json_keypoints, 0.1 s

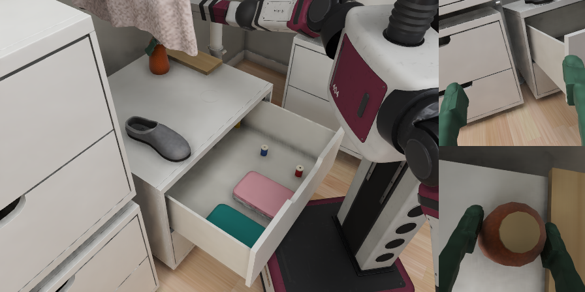R 495 -670 323, 39 -50 -78, -79 -61 0, 59. L 299 326 232, 53 -84 -7, -84 -54 3, 100. Camera 461 520 1020, -12 -69 -72, -99 15 1
{"right": {"points": [448.9, -610.4, 416.5, 526.5, -645.6, 323.1, 464.0, -694.2, 323.1]}, "left": {"points": [235.1, 427.1, 240.1, 248.7, 293.8, 233.3, 349.8, 358.3, 230.3]}}

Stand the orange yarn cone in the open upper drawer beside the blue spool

{"right": {"points": [448.5, -609.3, 418.9, 521.0, -648.5, 325.6, 468.9, -689.1, 325.5]}, "left": {"points": [235.1, 427.2, 240.0, 248.7, 293.9, 233.2, 349.8, 358.4, 230.2]}}
